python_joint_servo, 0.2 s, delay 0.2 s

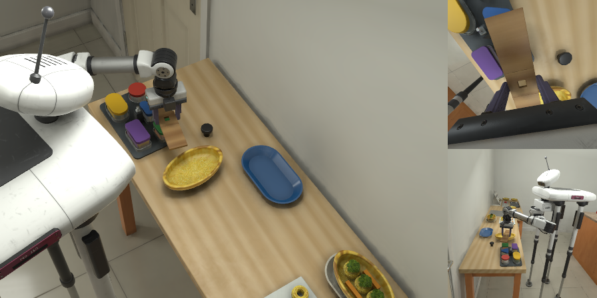R joints -86 96 74 131 74 98 67, 565 120 132, 0 0 -100, 92 -40 0, 55. Torso joints 606. Base. Camera -113 -763 1418, 45 42 -79, 73 -69 5
arm.servo_j([-1.509, 1.680, 1.285, 2.282, 1.295, 1.712, 1.173])
arm.gripper.move(0.055)
torso.move(0.606)
base.move(0.000, 0.000, 0.000)

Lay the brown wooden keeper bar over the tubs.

arm.servo_j([-1.705, 1.720, 1.320, 2.177, 1.303, 1.693, 1.310])
arm.gripper.move(0.042)
torso.move(0.601)
